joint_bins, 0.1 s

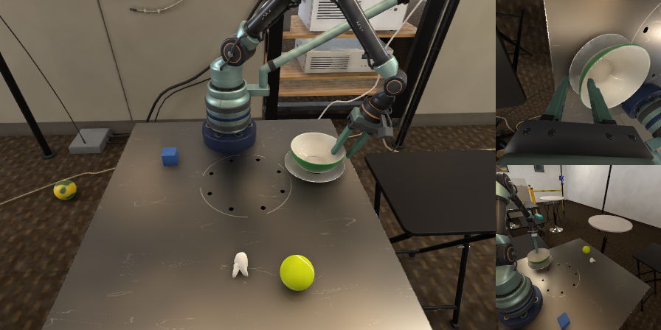R joints -62 37 101 60 -115, 170 318 57, -15 -28 -95, -3 -96 29, 36. Camera 831 25 570, -77 3 -64, 4 100 0

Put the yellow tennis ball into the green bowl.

128 127 127 130 128 114
